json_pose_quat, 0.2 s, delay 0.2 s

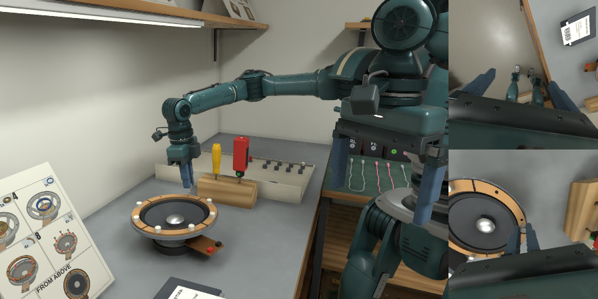R 430 -453 139, -12 5 -99, -76 -64 6, 13. L 457 120 336, 0 0 -100, 0 -100 0, 110. Base. Camera 852 353 524, -53 -79 -30, -83 55 2
{"right": {"position": [0.430, -0.453, 0.139], "rotation": [0.001, 0.904, -0.422, -0.068], "gripper": 0.013}, "left": {"position": [0.457, 0.120, 0.336], "rotation": [0.000, 1.000, 0.000, 0.000], "gripper": 0.110}, "base": [0.000, 0.000, 0.000]}

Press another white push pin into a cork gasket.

{"right": {"position": [0.430, -0.455, 0.131], "rotation": [0.004, 0.905, -0.423, -0.055], "gripper": 0.000}}
